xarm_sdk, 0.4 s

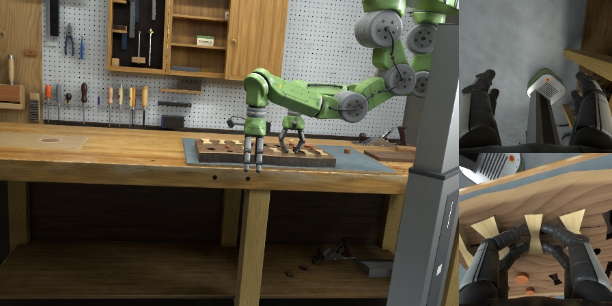R 492 -14 937, 0 -1 -100, 78 62 0, 20, tips 18 -19 146, 18 18 146, -18 19 146, -18 -19 147. L 310 480 982, -1 0 -100, 65 -76 0, 126, tips 18 74 147, 18 -74 147, -18 -74 147, -18 74 147. Base. Camera -543 1576 1315, 64 -74 -22, -74 -67 8
right.set_servo_cartesian([491.9, -13.7, 936.6, -179.7, 0.6, 128.6])
right.set_gripper_position(138)
right.move_thumb(18.2, -18.9, 146.4)
right.move_index(18.4, 17.5, 146.1)
right.move_middle(-18.4, 19.5, 146.4)
right.move_ring(-18.4, -18.6, 146.6)
left.set_servo_cartesian([310.5, 480.1, 982.3, -179.8, 0.3, 40.8])
left.set_gripper_position(850)
left.move_thumb(18.4, 74.0, 146.6)
left.move_index(18.4, -74.1, 146.5)
left.move_middle(-18.4, -74.1, 146.5)
left.move_ring(-18.4, 74.1, 146.5)
base.move(0.0, 0.0, 0.0)

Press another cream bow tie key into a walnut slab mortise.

right.set_servo_cartesian([491.7, -13.7, 936.0, -179.7, 0.6, 128.6])
right.set_gripper_position(242)
right.move_thumb(18.2, -24.9, 146.4)
right.move_index(18.4, 27.0, 146.0)
right.move_middle(-18.4, 25.3, 146.3)
right.move_ring(-18.4, -27.4, 146.5)
left.set_servo_cartesian([310.5, 480.0, 982.2, -179.9, 0.3, 40.8])
base.move(0.0, 0.1, 0.0)
